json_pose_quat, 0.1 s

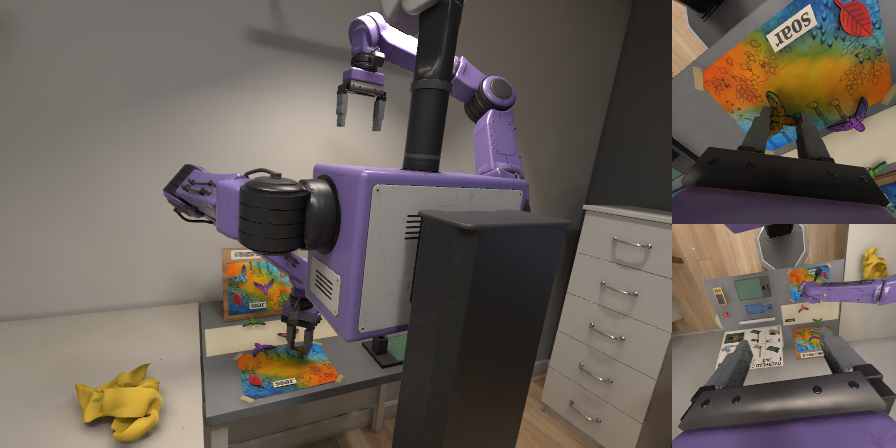R 355 -48 643, 0 0 -100, 0 100 0, 94. L 353 79 44, 0 1 -100, 70 71 1, 38. Base. Camera -390 379 560, 87 -45 -21, -44 -89 8
{"right": {"position": [0.355, -0.048, 0.643], "rotation": [0.000, 0.000, -1.000, 0.000], "gripper": 0.094}, "left": {"position": [0.353, 0.079, 0.044], "rotation": [0.000, 0.378, 0.926, 0.003], "gripper": 0.038}, "base": [0.000, 0.000, 0.000]}

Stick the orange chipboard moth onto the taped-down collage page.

{"left": {"position": [0.359, 0.068, 0.044], "rotation": [0.003, 0.156, 0.988, 0.000], "gripper": 0.029}}
